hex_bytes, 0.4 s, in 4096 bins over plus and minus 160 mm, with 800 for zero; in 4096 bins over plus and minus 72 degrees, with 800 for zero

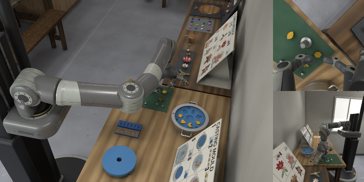R 145 1093 1164, 3 100 1, 91 -3 42, 26, tips 0 -26 158, 30 125 157, 0 23 160, -30 124 157. Camera 1122, -1 69 72, 100 1 0

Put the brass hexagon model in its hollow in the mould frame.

8027F187B7FB800802D3A800800800800800800800800800800800800
